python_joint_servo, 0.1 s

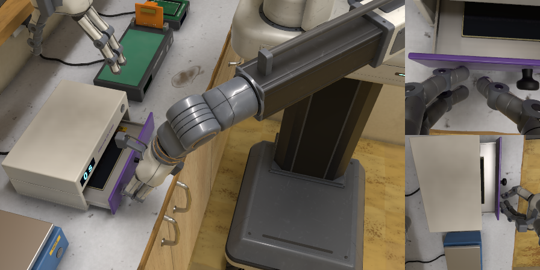R joints 38 115 150 0 -115 -128, 458 -490 282, 0 0 -100, 0 100 0, 126, tips 0 -75 146, 12 74 147, -12 74 147. L joints -43 87 229 23 -68 38, 528 -391 42, 0 -49 -87, -100 0 0, 7, tips 0 12 145, 12 -12 147, -12 -11 147. Torso joints 680. Camera 942 -145 729, -63 -17 -76, -26 97 0
right.servo_j([0.665, 2.001, 0.150, 0.000, -2.002, -2.236])
right.gripper.move(0.126)
right.move_thumb(0.000, -0.075, 0.146)
right.move_index(0.012, 0.074, 0.147)
right.move_middle(-0.012, 0.074, 0.147)
left.servo_j([-0.744, 1.517, 0.229, 0.404, -1.179, 0.657])
left.gripper.move(0.007)
left.move_thumb(0.000, 0.012, 0.145)
left.move_index(0.012, -0.012, 0.147)
left.move_middle(-0.012, -0.011, 0.147)
torso.move(0.680)

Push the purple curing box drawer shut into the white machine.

left.servo_j([-0.772, 1.518, 0.248, 0.396, -1.167, 0.685])
left.move_index(0.012, -0.011, 0.147)
